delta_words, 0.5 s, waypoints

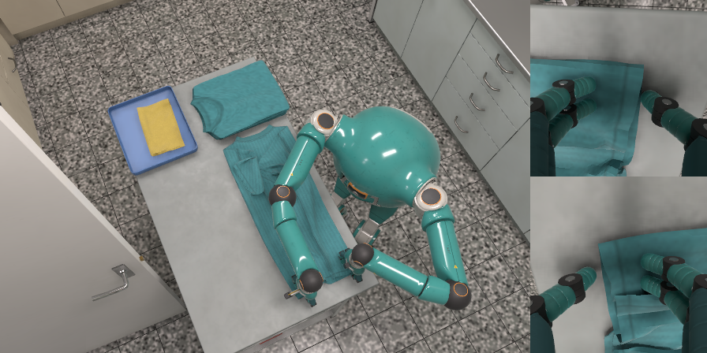R 121 1774 338, -3 100 6, -47 -7 88, 41, tips 0 -30 145, 12 28 146, -12 28 146. L 288 1773 421, -3 100 6, 41 7 -91, 42, tips 0 30 146, 12 -29 147, -12 -29 147. Base. Camera 1794, -1 92 40, 100 1 0

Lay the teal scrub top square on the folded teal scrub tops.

R left 1 down 5 away 1 tipaway 0 open 2t500500501i500501501m500501501 L down 4 tipaway 0 open 1t500499500i500501500m500501500 B500500500
